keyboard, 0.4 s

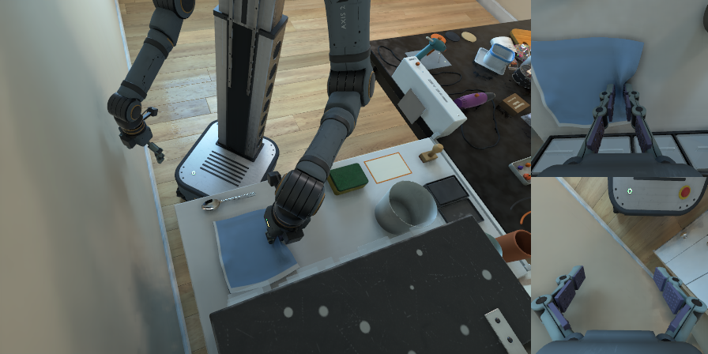R -298 836 515, 0 100 0, 91 0 -42, 106. L 108 629 189, 0 100 -1, 95 0 31, 14. Camera 1450, 11 87 47, 99 -13 0

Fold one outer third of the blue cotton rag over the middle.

L> x4
